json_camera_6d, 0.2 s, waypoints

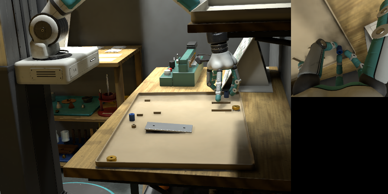R 290 -19 1451, 20 94 27, 98 -16 -14, 30, tips 0 -23 147, 113 -37 129, 13 18 147, -14 19 147, -113 -37 129. Base. Camera 438, -6 -96 -29
{"arm": {"position": [0.290, -0.019, 1.451], "rotation": [0.085, -0.290, 0.953, 0.977, -0.164, -0.137], "gripper": 0.030, "thumb": [0.000, -0.023, 0.147], "index": [0.113, -0.037, 0.129], "middle": [0.013, 0.018, 0.147], "ring": [-0.014, 0.019, 0.147], "little": [-0.113, -0.037, 0.129]}, "base": [0.000, 0.000, 0.000]}

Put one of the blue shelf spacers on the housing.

{"arm": {"position": [0.290, -0.019, 1.451], "rotation": [0.085, -0.290, 0.953, 0.977, -0.164, -0.137], "gripper": 0.021, "thumb": [0.000, -0.018, 0.147], "index": [0.113, -0.037, 0.129], "middle": [0.010, 0.014, 0.147], "ring": [-0.011, 0.015, 0.147], "little": [-0.113, -0.037, 0.130]}, "base": [0.000, 0.000, 0.000]}
